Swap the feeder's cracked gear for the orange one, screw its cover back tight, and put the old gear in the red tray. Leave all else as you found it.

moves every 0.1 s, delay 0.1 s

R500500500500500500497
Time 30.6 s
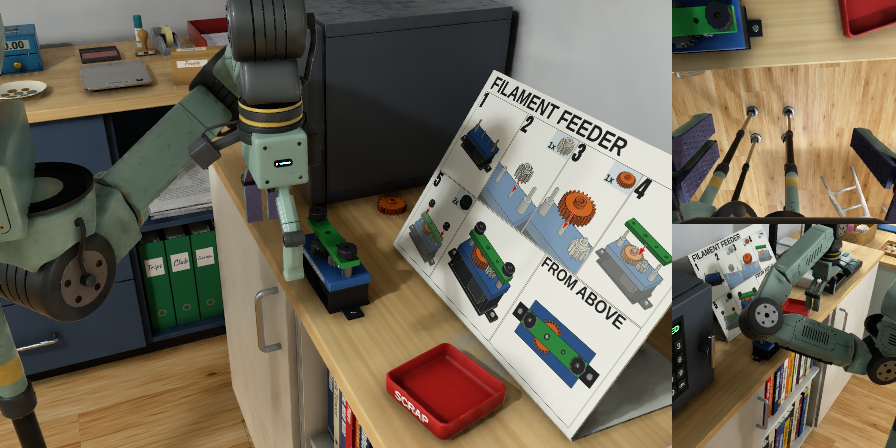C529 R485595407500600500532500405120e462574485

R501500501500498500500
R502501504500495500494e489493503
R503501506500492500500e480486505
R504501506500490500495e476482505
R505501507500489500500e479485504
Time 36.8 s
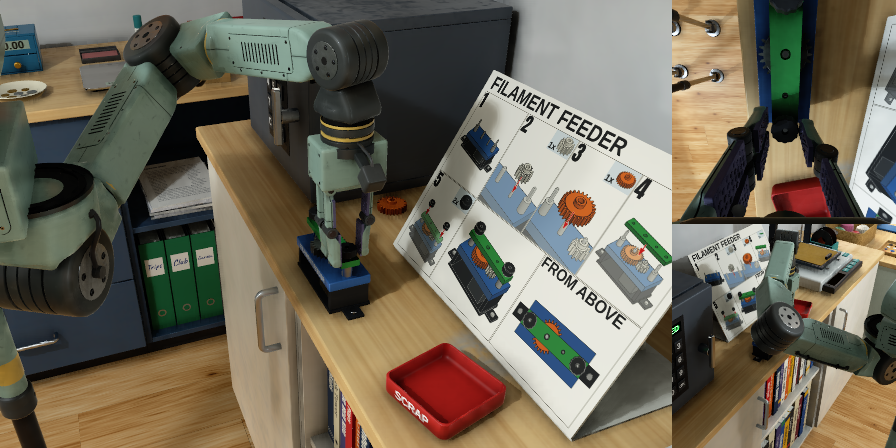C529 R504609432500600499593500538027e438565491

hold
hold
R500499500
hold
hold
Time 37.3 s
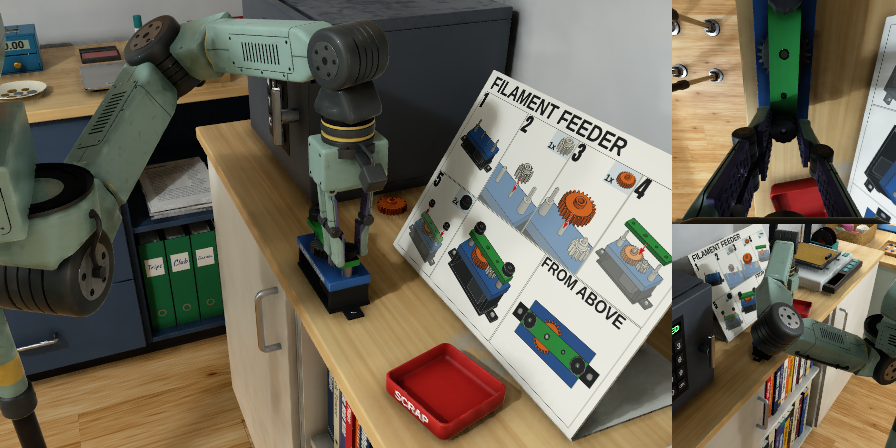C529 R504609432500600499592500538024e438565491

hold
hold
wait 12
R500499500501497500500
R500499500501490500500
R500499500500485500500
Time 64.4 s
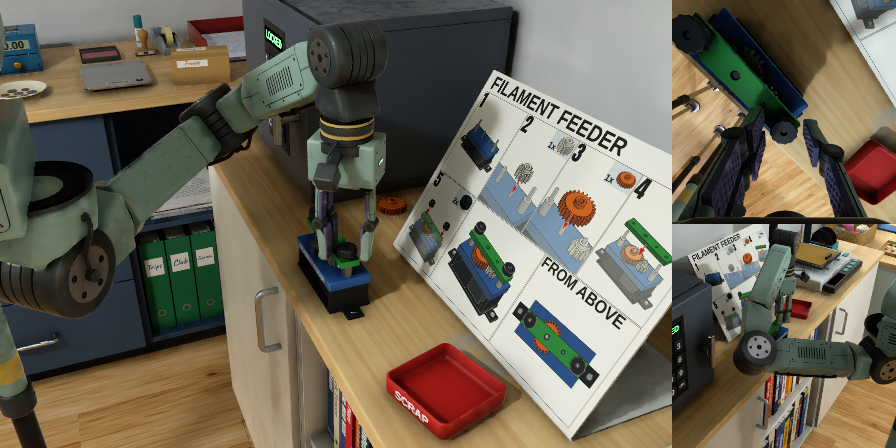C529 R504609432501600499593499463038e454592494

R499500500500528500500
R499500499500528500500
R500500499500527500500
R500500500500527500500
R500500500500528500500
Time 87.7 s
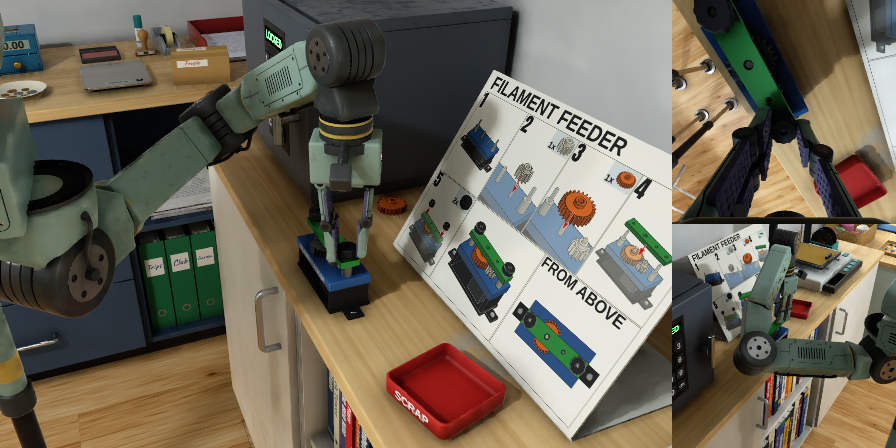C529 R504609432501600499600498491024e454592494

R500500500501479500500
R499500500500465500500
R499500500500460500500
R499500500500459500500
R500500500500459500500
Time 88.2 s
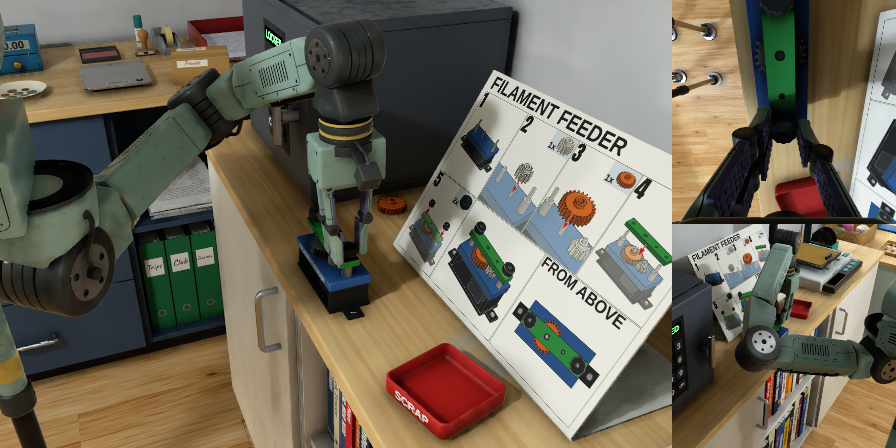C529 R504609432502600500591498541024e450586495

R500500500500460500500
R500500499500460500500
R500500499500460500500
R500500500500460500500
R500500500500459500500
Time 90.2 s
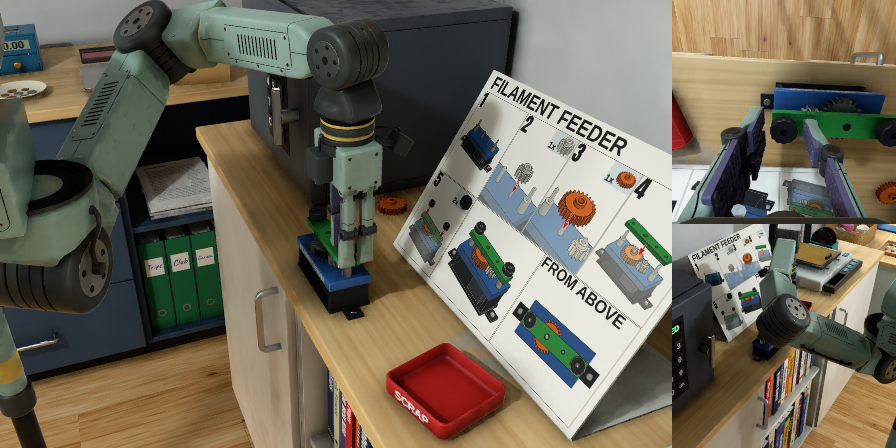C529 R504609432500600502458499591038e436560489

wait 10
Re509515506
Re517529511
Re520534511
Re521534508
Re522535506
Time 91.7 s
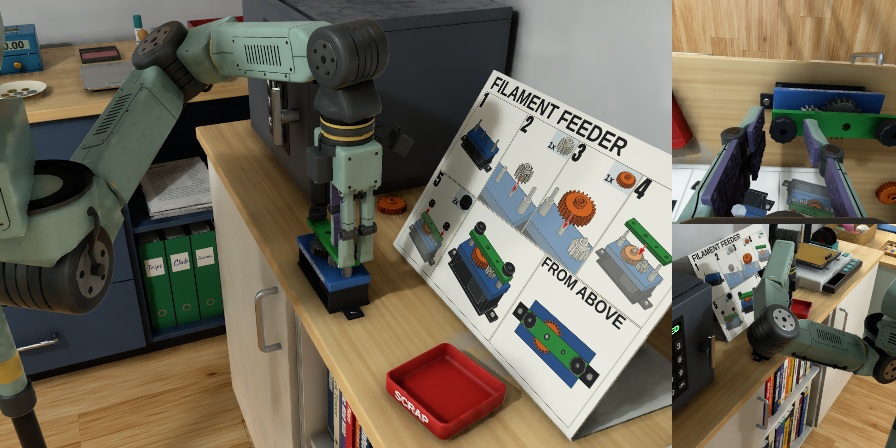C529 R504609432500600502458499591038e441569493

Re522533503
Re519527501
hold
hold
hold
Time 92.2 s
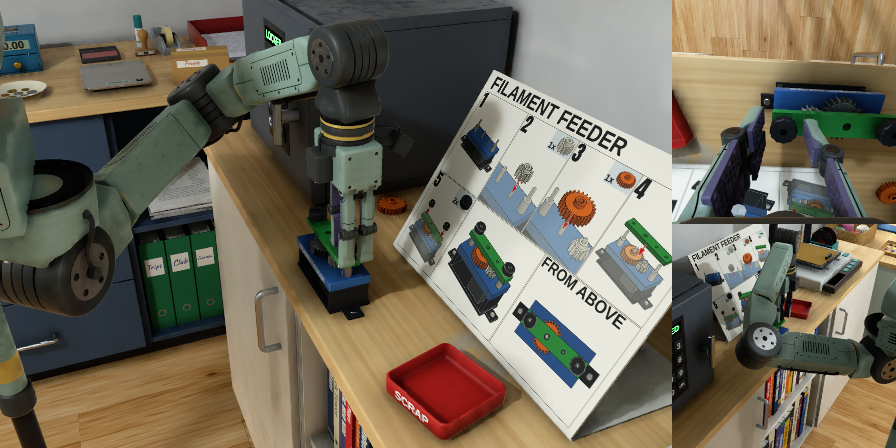C529 R504609432500600501458499591038e451584494

hold
R500500500499500500500e496496500
hold
Re495494500
R500500500499500500500e494492500
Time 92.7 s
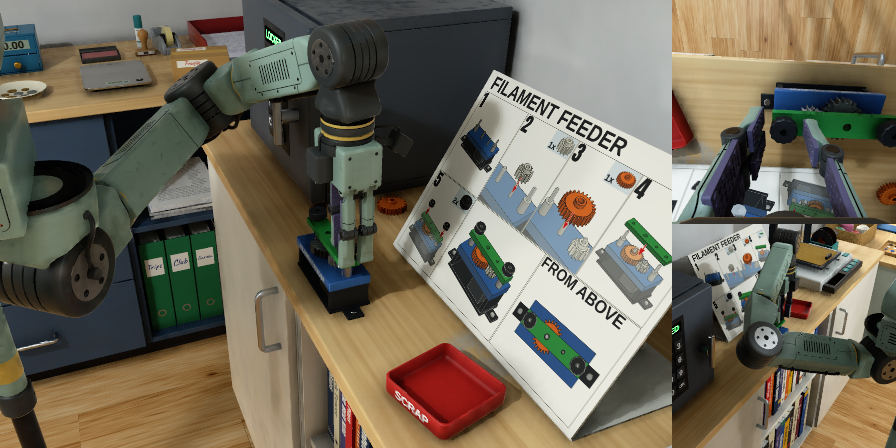C529 R504609432500600501458499591038e449583494

hold
hold
hold
R500500500500506500500
R500500500500517500500
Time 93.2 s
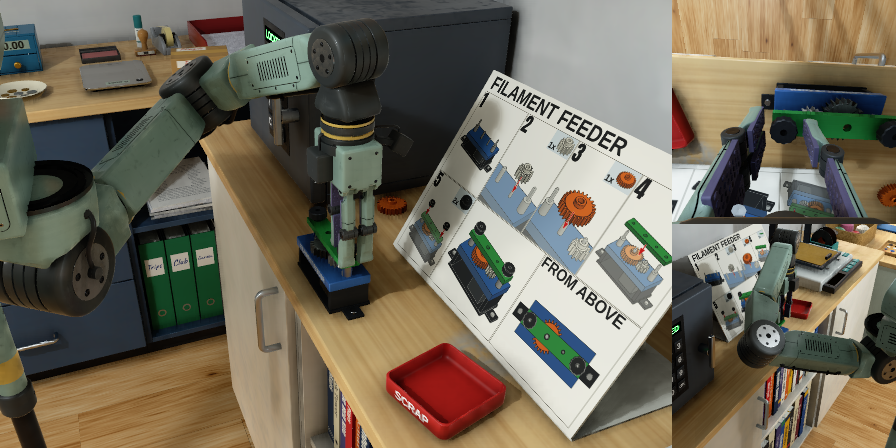C529 R504609432500600500458500591038e448581494

R500500500500525500500
R501500500500528500500
R500500500500528500500
R500500500500528500500
R500500500500528500500
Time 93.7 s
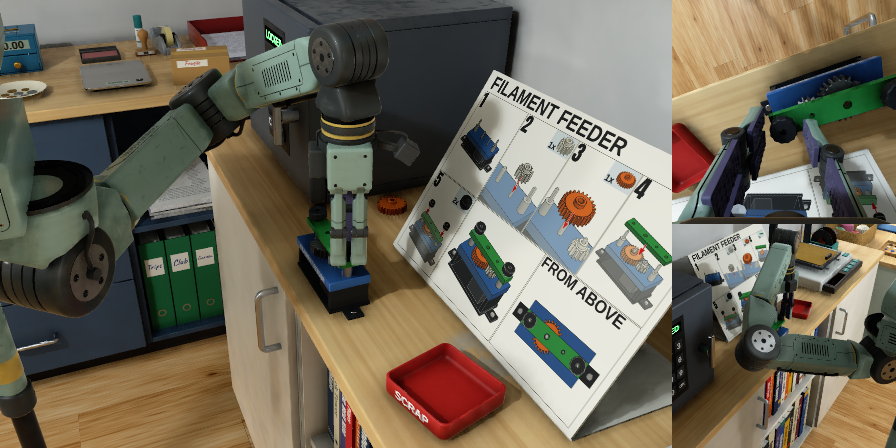C529 R504609432500600500500500600038e451587494

R500500499500527500500
R500500499500527500500
R500500500500528500500
R500500500500528500500
R500500500500528500500
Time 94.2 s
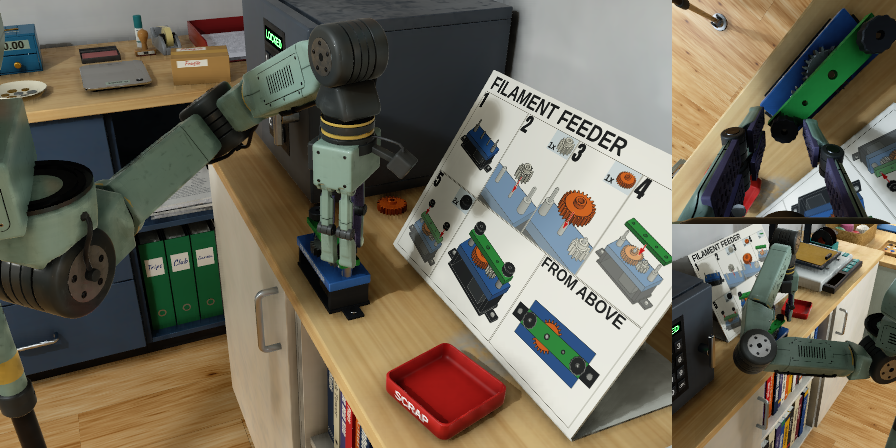C529 R504609432500600500550500587038e454591494

R500500500500528500500
R500500501500528500500
R500500501500528500500
R500500500500527500500
R500500499500528500500
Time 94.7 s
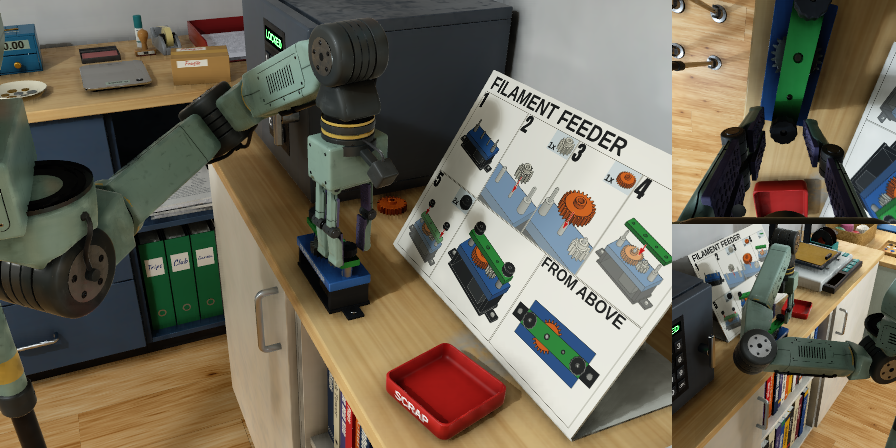C529 R504609432500600500587500550038e454591494

R500500499500528500500
R500500500500528500500
R500500500500527500500
R500500500500527500500
R500500500500528500500
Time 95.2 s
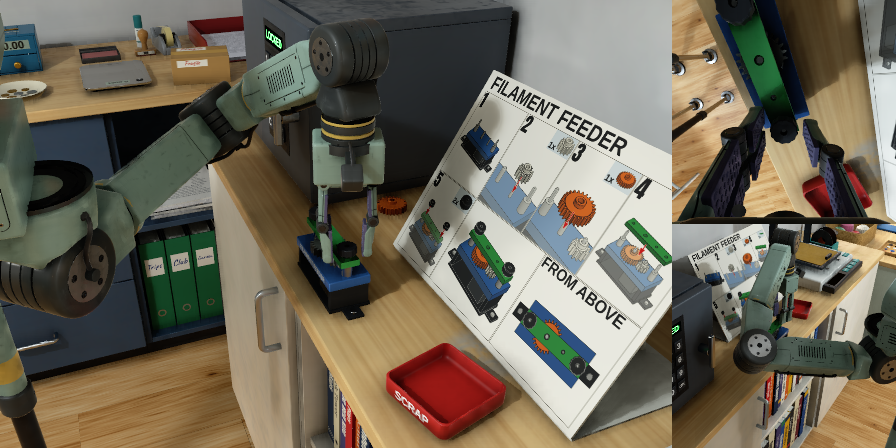C529 R504609432500600500600500500038e454591494

R500500500500527500500
R500500501500527500500
R500500500500528500500
R500500500500529500500
R500500500500527500500
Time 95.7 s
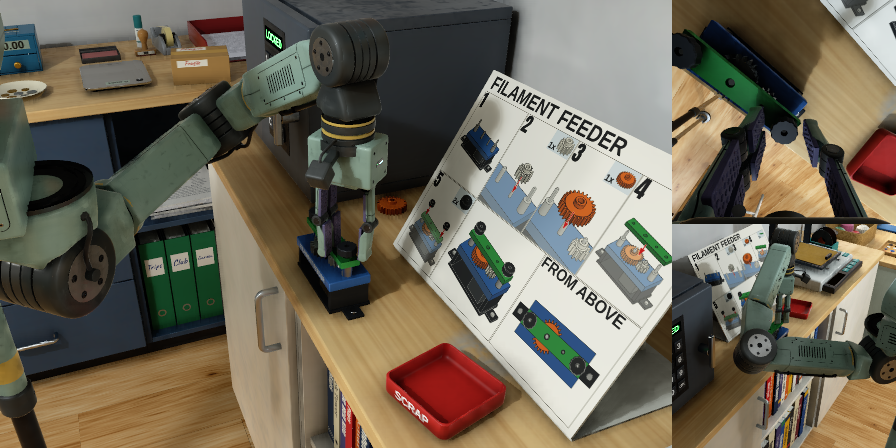C529 R504609432500600500586500449038e454591494

R500500500500527499500
R500500500500527499500
R500500500500527500500
R500500499500522500500
R500500499500511500500
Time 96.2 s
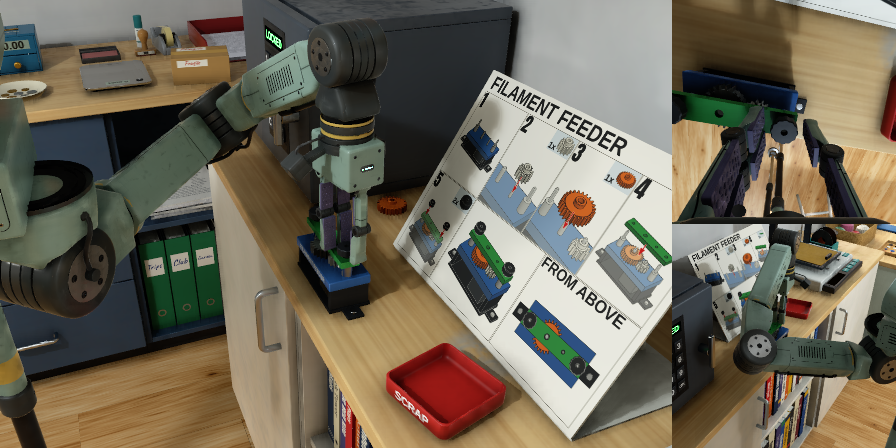C529 R504609432500600500550500413038e454591494

hold
hold
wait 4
R500500501500500500462
hold
R500500500
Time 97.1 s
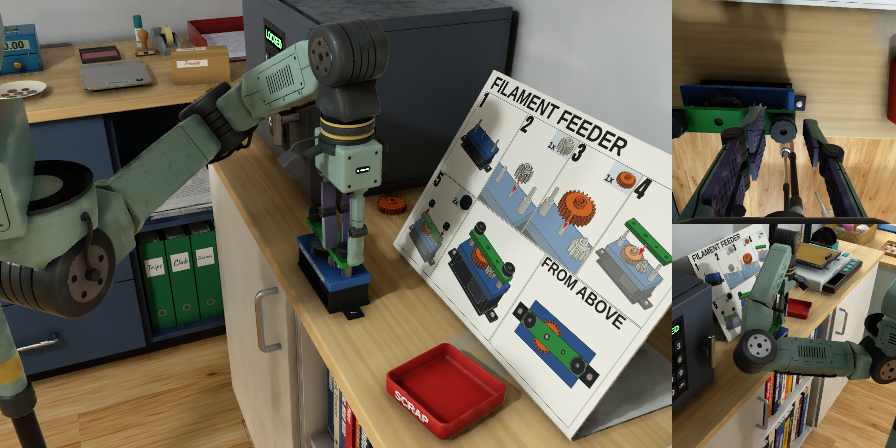C529 R504609432500600500541500409037e454591494

hold
hold
hold
hold
hold
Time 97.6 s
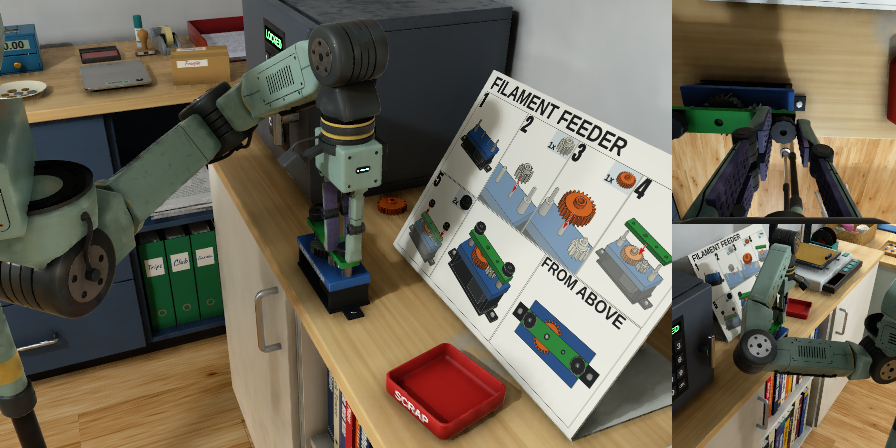C529 R504609432500600499541499409024e454591494

hold
hold
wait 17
R500499500
Re497494500
hold
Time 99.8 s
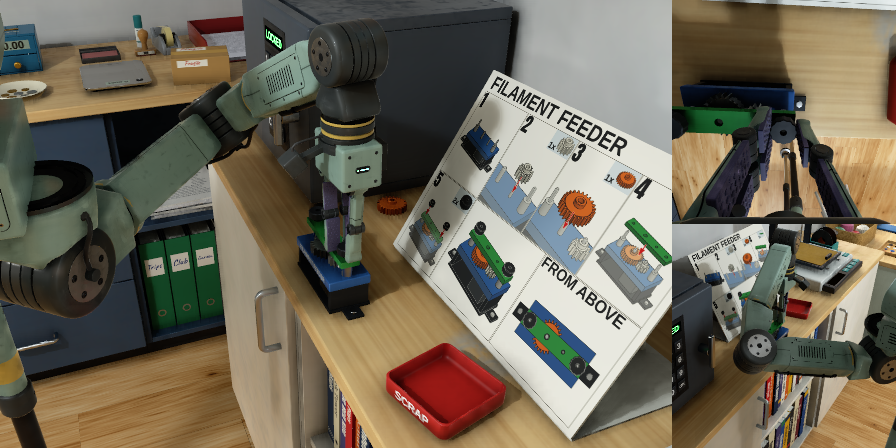C529 R504609432500600500541499409024e454591494

R500500500
hold
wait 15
R501500500500500500515
R501500500500500500514
R500500500
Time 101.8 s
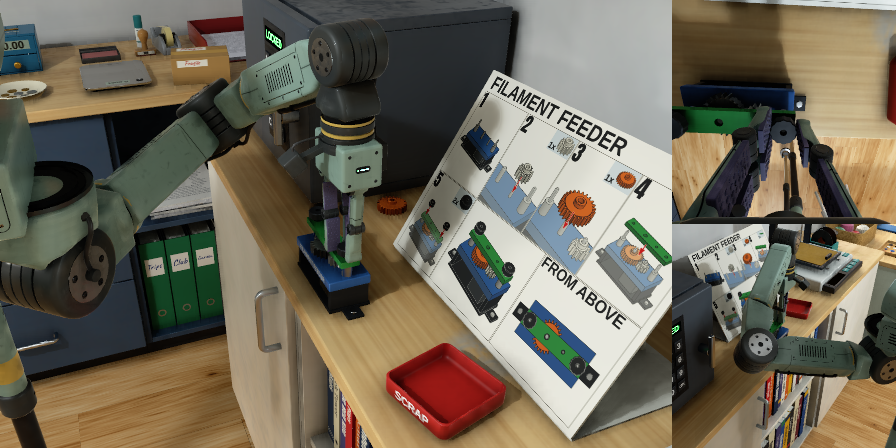C529 R504609432500600499541499409025e453590494

hold
hold
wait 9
R500500500500500500462
hold
hold
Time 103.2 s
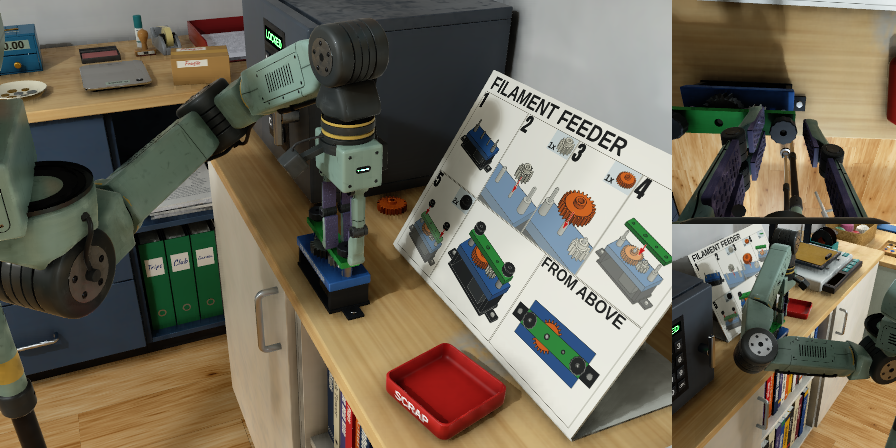C529 R504609432500600500541499409037e453589494

hold
hold
hold
hold
hold
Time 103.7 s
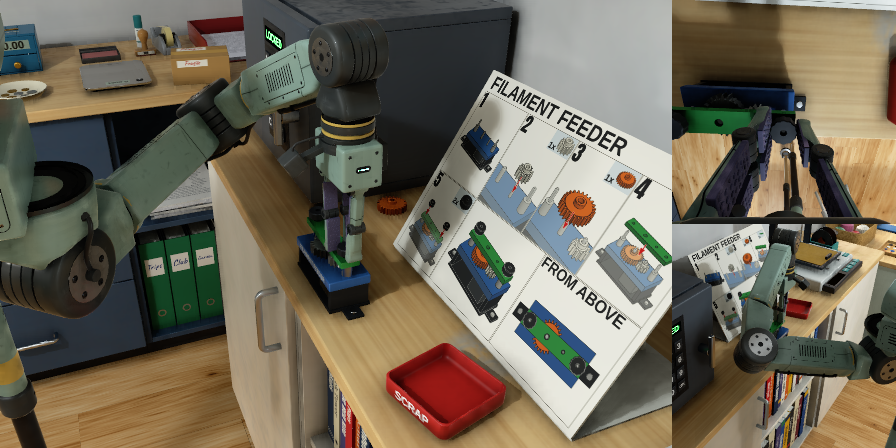C529 R504609432500600500541500409024e453589494

hold
hold
hold
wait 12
R500500500500497500500
R500500500500490500500
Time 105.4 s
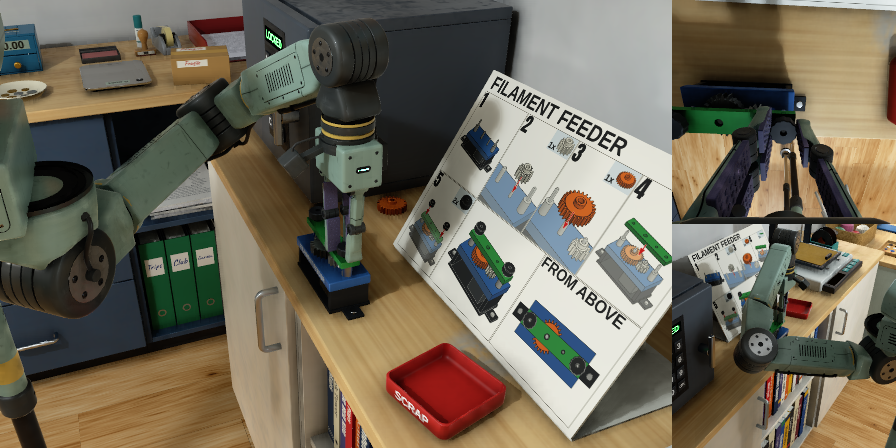C529 R504609432500600500541500409024e453589494

R500500500500486500500
R500500500500485500500
R500500500500484500500
R500500500500484500500
R500500500500485500500
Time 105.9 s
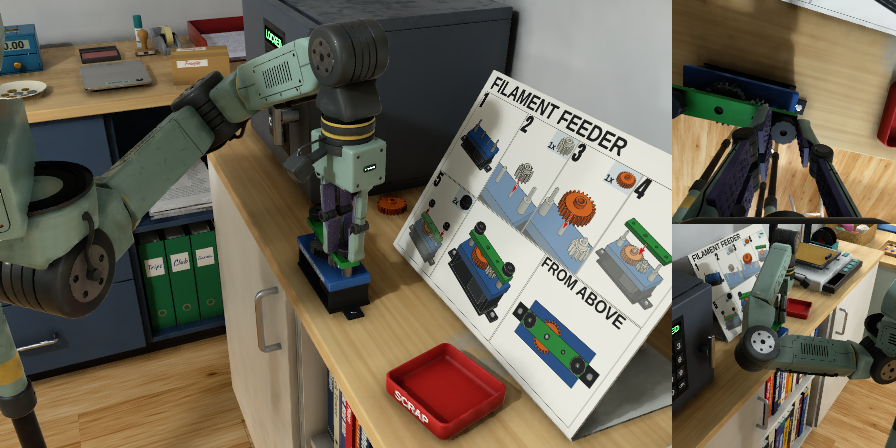C529 R504609432500600500562500421024e451586494

R500500500500485500500
R500500500500485500500
R500500500500484500500
R500500499500485500500
R500500499500485500500
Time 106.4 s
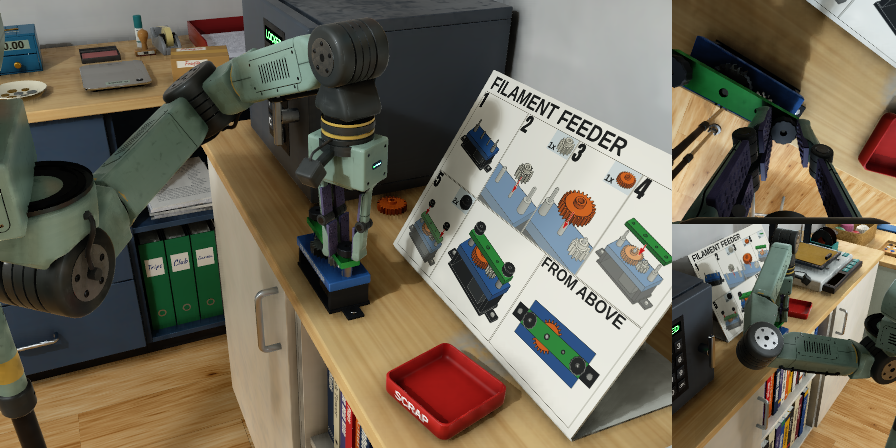C529 R504609432500600500582500443024e449583494

R500500499500485500500
R500500500500485500500
R500500500500484500500
R500500500500484500500
R500500500499485500500
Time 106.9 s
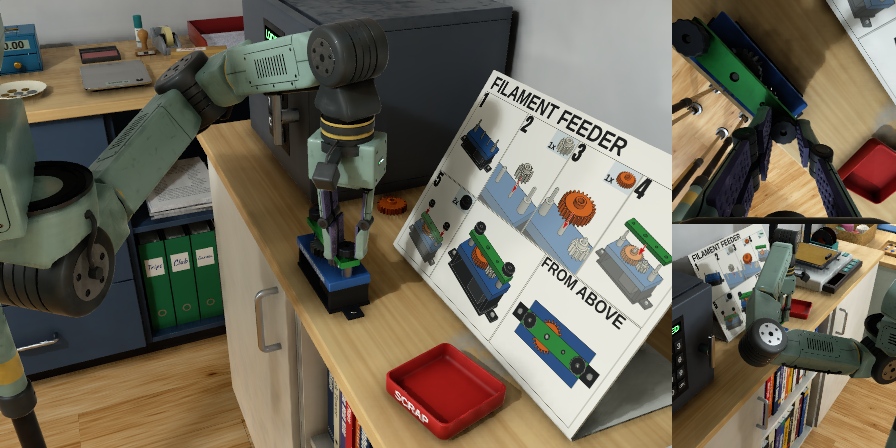C529 R504609432501600500595499468024e446579494

R500500500499485500500
R500500500500488500500
R500500500500494500500
hold
hold
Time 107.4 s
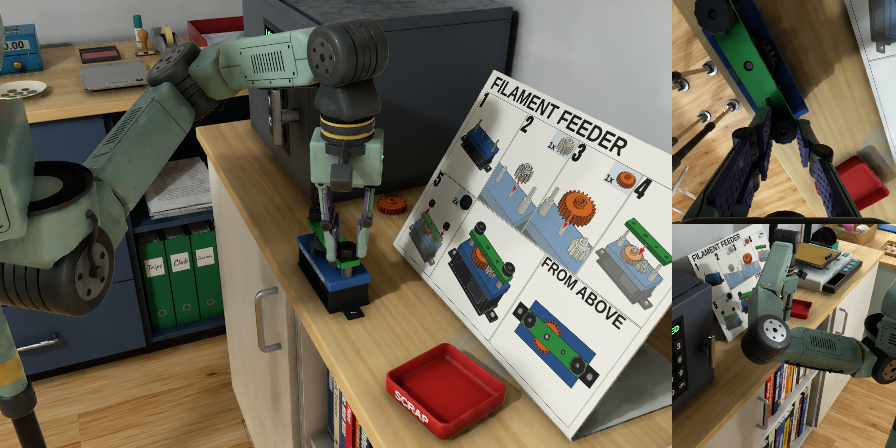C529 R504609432501600500600499490024e444576494

R500500500500498500500
R500500500500484500500
R500500500500469500500
R500500500500463500500
R500500500500461500500
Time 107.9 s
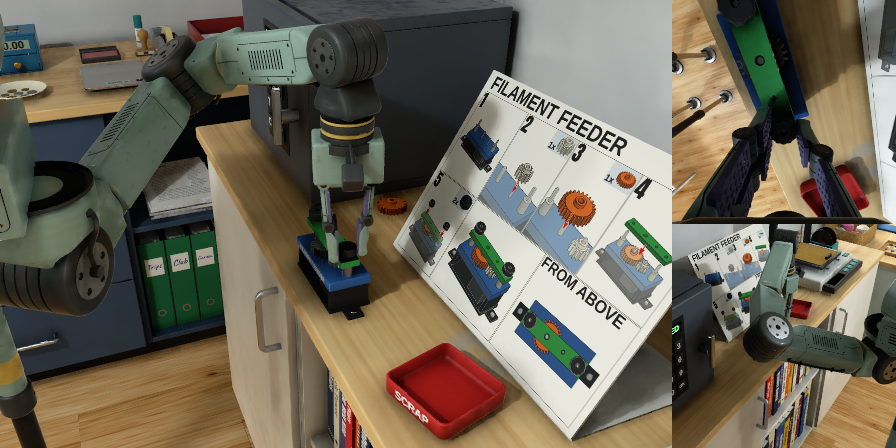C529 R504609432501600500599499514024e442572493

R500500500499461501500
R500500500499461501500
R500500500499462500500
R500500500499461500500
R500500500500500500500
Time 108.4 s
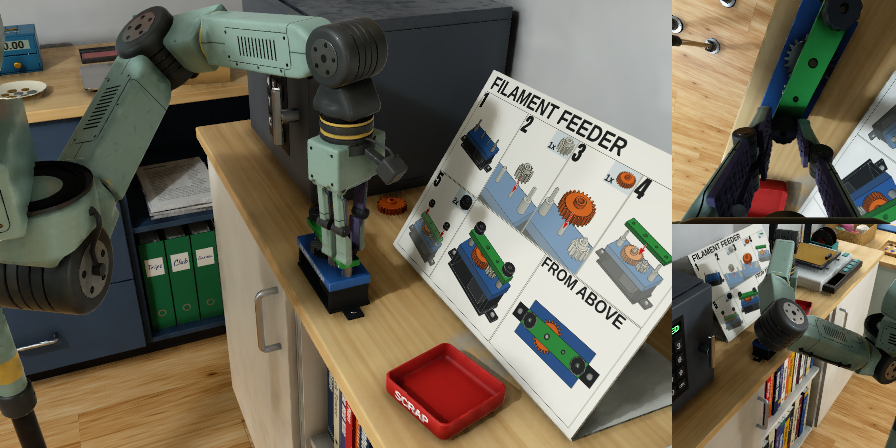C529 R504609432501600500565500576024e435561490

hold
hold
hold
hold
R500500500500500500514
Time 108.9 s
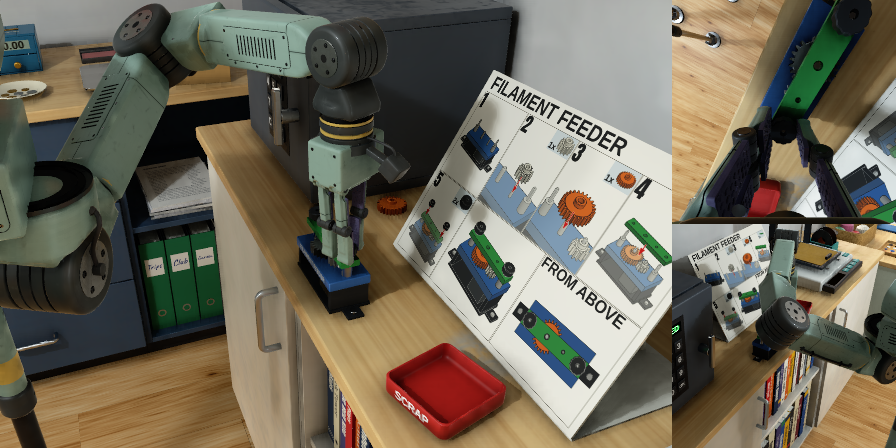C529 R504609432501600500565500576024e435561490

hold
hold
hold
hold
hold
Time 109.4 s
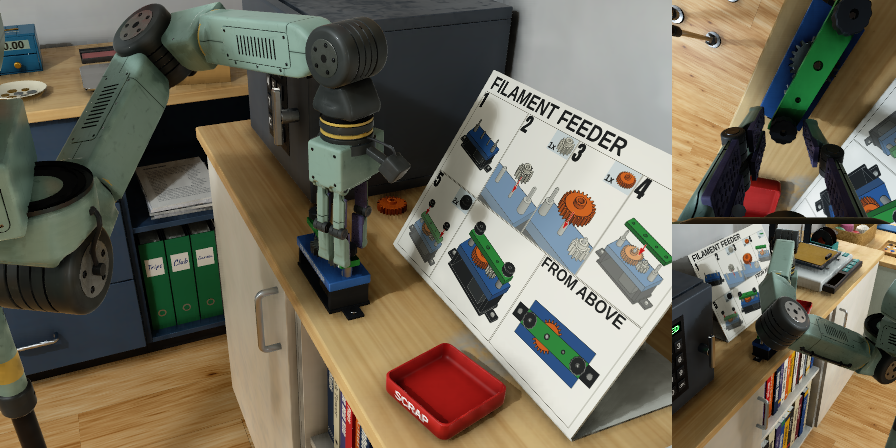C529 R504609432501600500565500576038e435561490

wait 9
Re509515506
Re517530511
Re521535510
Re522534508
Re522534505
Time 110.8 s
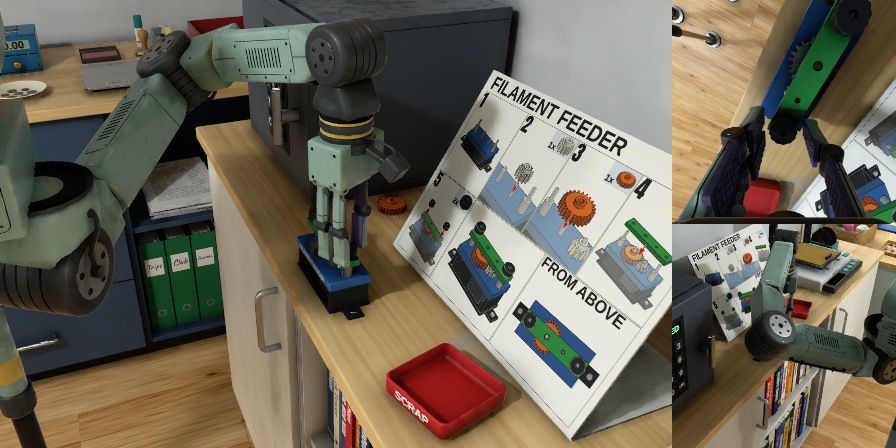C529 R504609432501600499565500576038e441571493

Re523534503
Re518527501
hold
hold
hold
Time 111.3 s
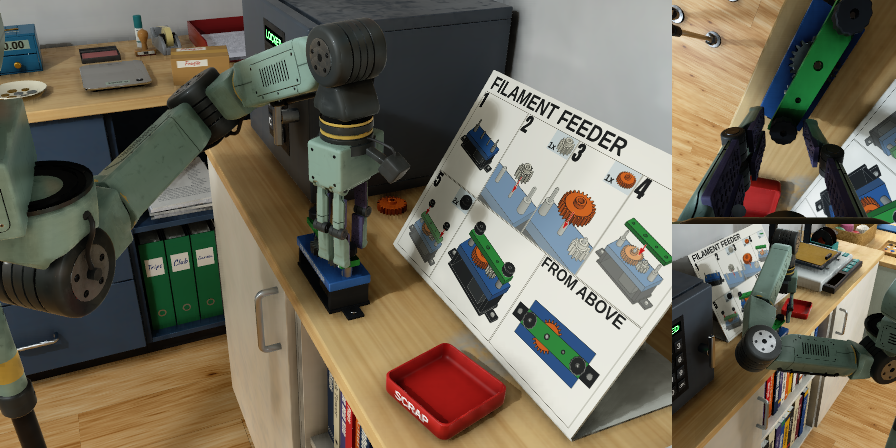C529 R504609432501600500565500576038e450586495

hold
R500500500500505500500
R500500500500516500500
R500500500500524500500
R500500499500526500500
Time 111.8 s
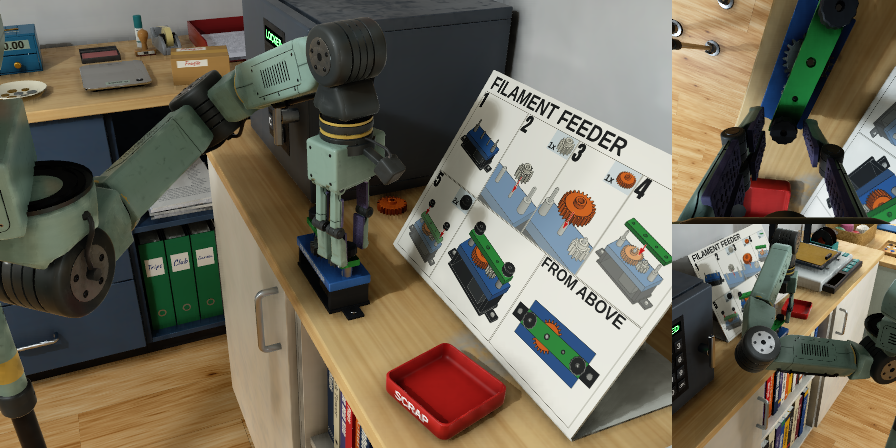C529 R504609432501600500576500565038e451587495

R500500499500527500500
R500500500500527500500
R500500500500526500500
R500500499501526500500
R500500499501526500500
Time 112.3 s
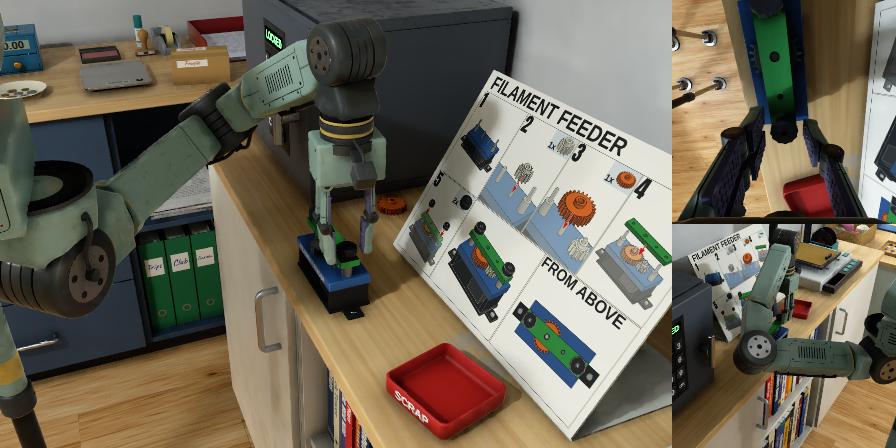C529 R504608432501600499598499521038e454591494

R500500500500526500500
R500500500500526500500
R500500500500527500500
R500500500500527500500
R500500501500527500500
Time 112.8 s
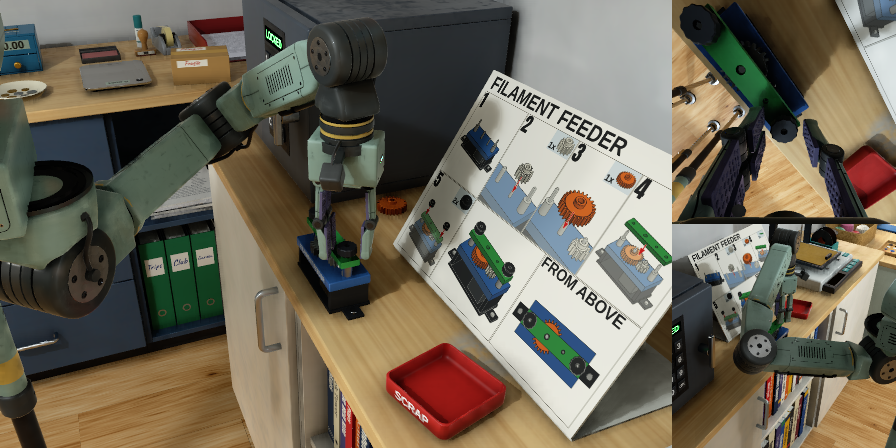C529 R504609432501600499596499471038e454591494

R500500501500527500500
R500500500500526500500
R500500499500526500500
R501500499500527500500
R500500500500527500500
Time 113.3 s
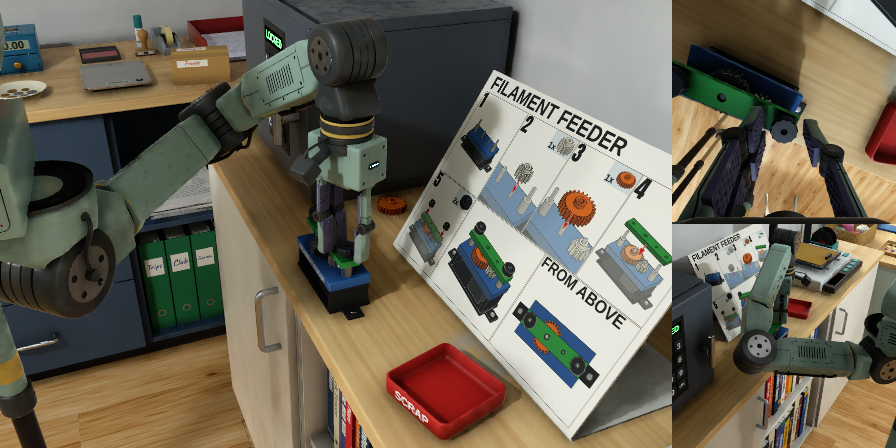C529 R504609432500600499570499428038e454591494

R500500500500526499500
R500500500500526499500
R500500500500522500500
R500500501500511500500
hold
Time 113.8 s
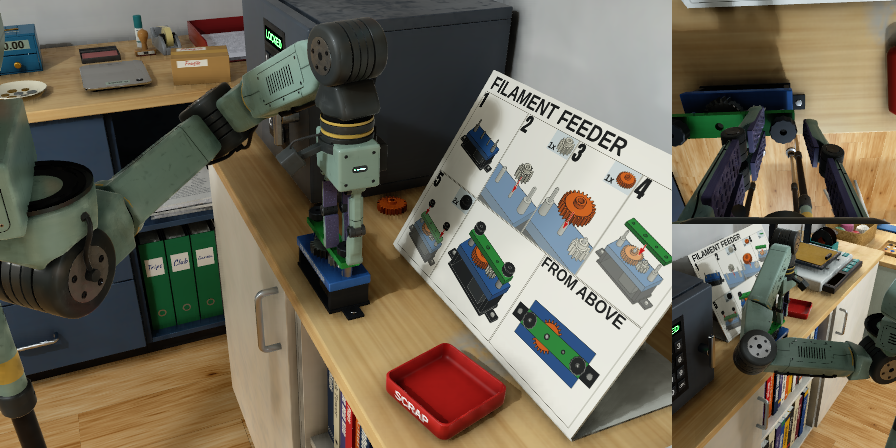C529 R504609432500600499532499405038e454591494

hold
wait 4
R499500499500500500462
hold
R500500500
hold
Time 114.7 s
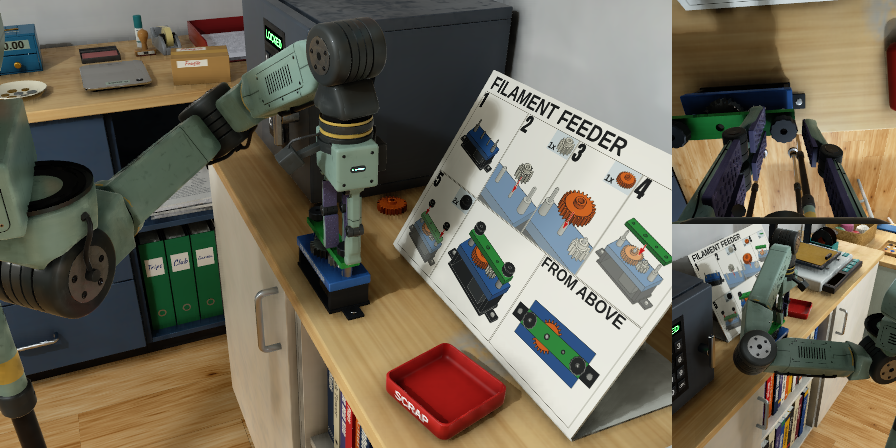C529 R504608432501600499532499405033e454591494

hold
hold
hold
hold
hold
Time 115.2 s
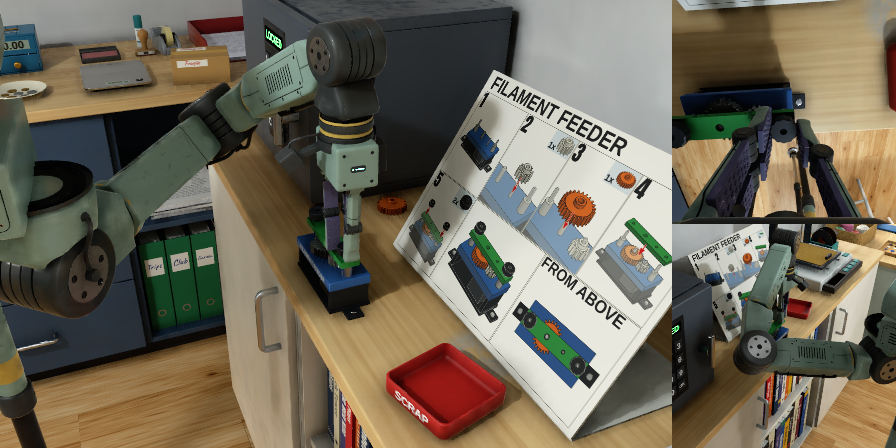C529 R504608432501600499532499405024e454591494

hold
hold
hold
hold
R500500500
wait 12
R500500500500493501500
R500500500500478501500
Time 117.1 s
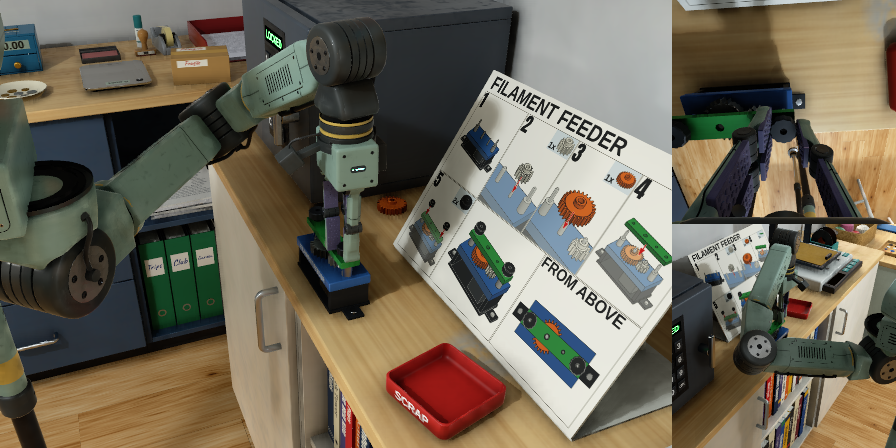C529 R504608432501600499532499405024e454591494

R500500500500467500500
R500500500500463500500
R500500500500462500500
R500500500500463500500
R500500500500462500500
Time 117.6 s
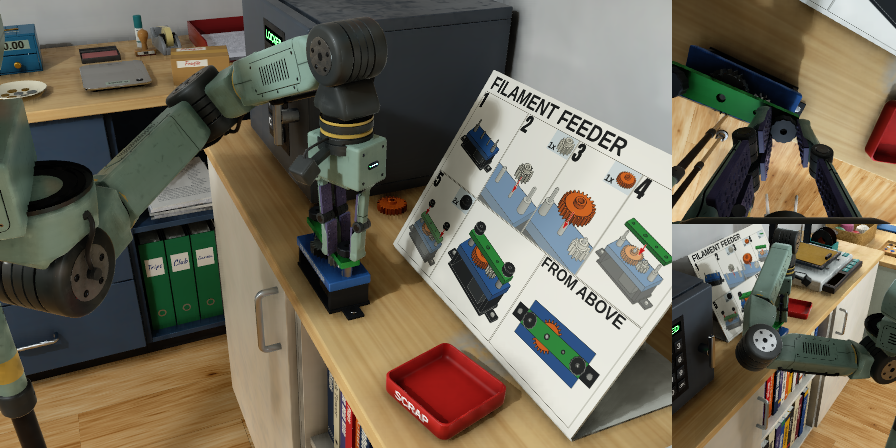C529 R504608432501600499577499437024e449584495

R500500500500463500500
R500500500499462500500
R500500500499462500500
R500500500500463500500
R500500500500463500500
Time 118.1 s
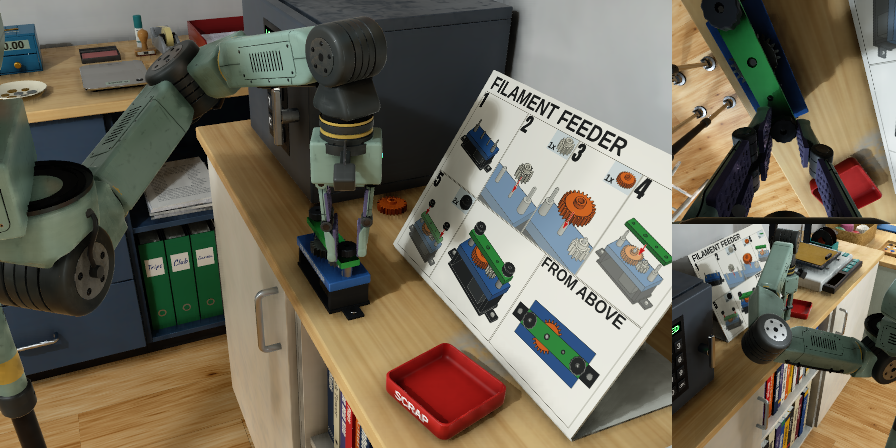C529 R504608432501600499600499503024e443574494

R500500500499463500500
R500500500500463500500
R500500500500462501500
R500500500499463501500
R500500500500463500500
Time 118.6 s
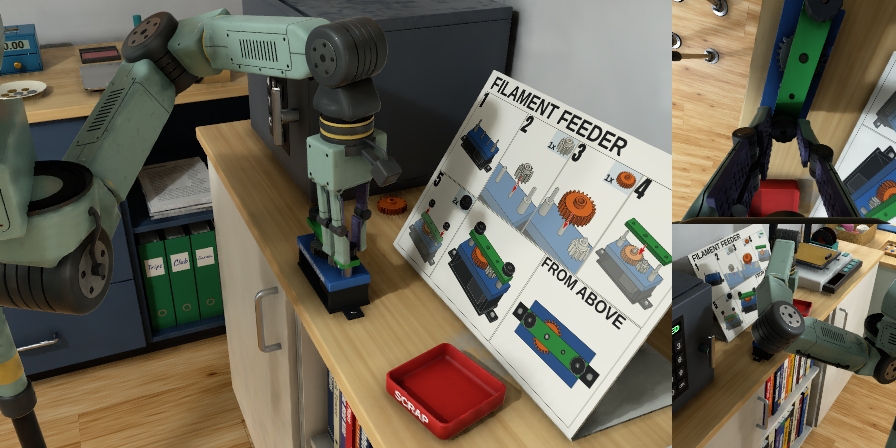C529 R504608432501600500575499567024e437563491

R500500500500500500500
hold
hold
hold
hold
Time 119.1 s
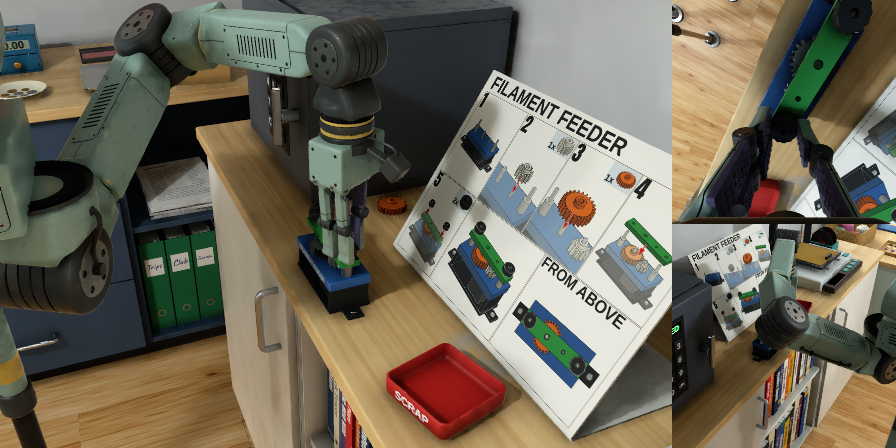C529 R504608432501600500564499577024e435561490

R500500500500500500515
R500500500500500500514
hold
hold
hold
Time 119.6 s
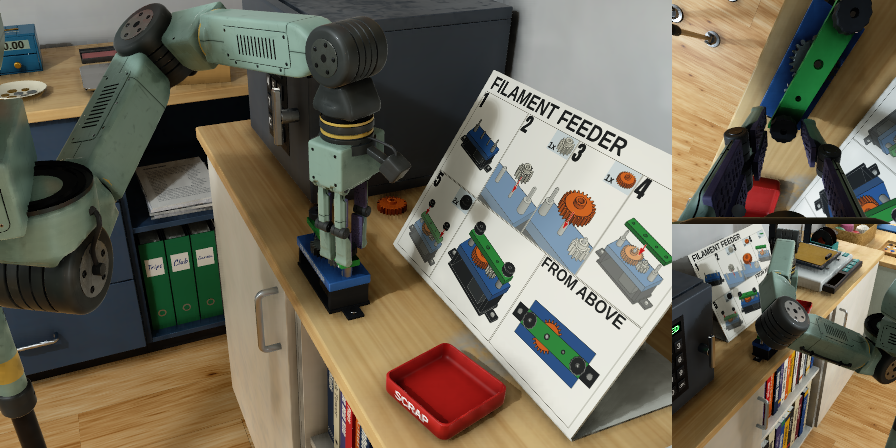C529 R504608432501600500564499577038e435561490

hold
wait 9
Re509515506
Re517530511
Re521535510
Re522534507
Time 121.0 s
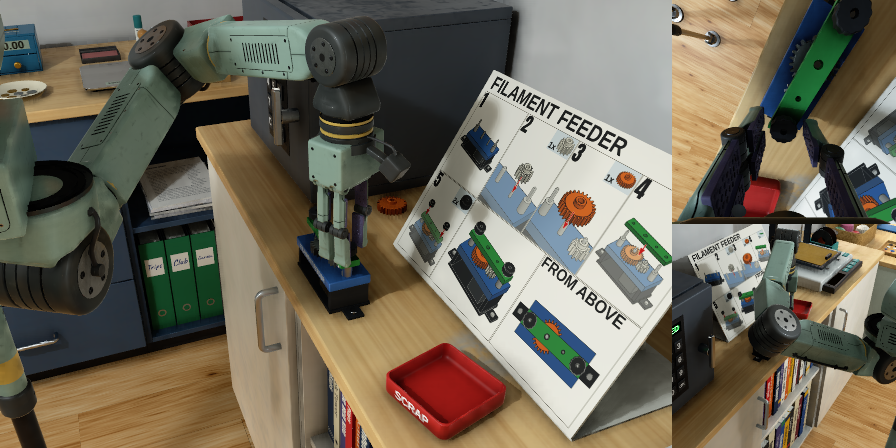C529 R504608432501600500564499577038e439567492

Re522533505
Re523533503
Re519527501
hold
hold
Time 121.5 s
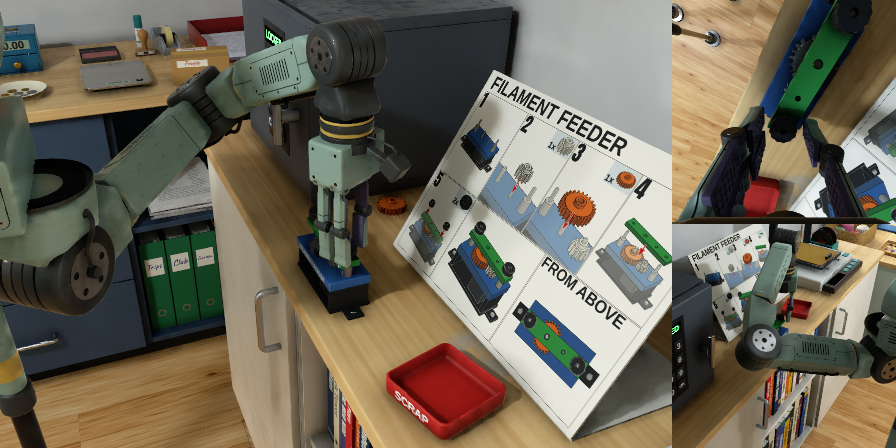C529 R504608432501600500564499577038e450585495

hold
R500500500500506500500
R500500500500518500500
R500500500500527500500
R500500500500531500500
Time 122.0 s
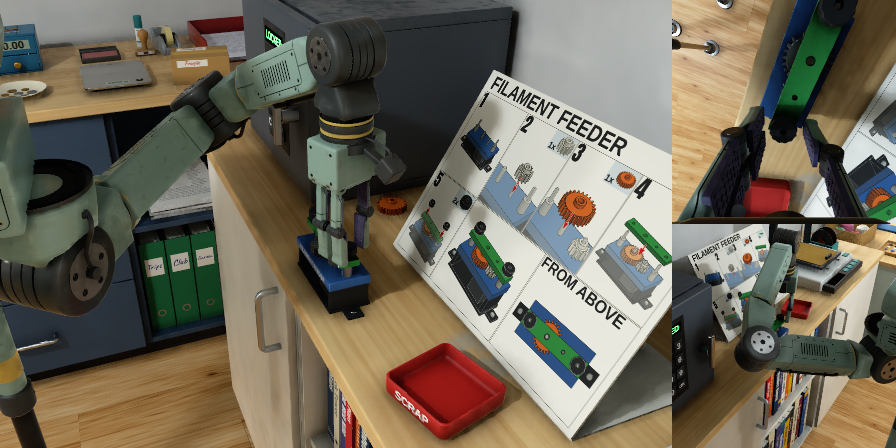C529 R504608432501600500577499564038e451587495

R500500500500531500500
R500500500500530500500
R500500499501531500500
R499500500501531500500
R499500500500531500500
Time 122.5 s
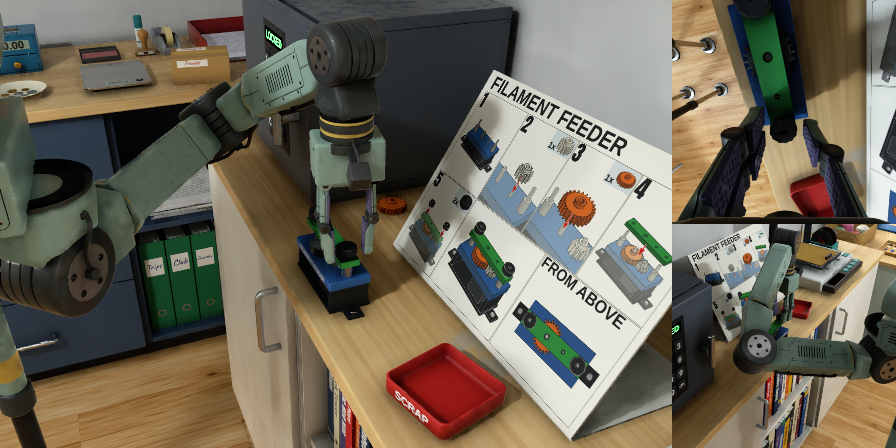C529 R504608432501600500599499512038e454591494

R500500500500525500500
R500500500500512500500
hold
R500500500
hold
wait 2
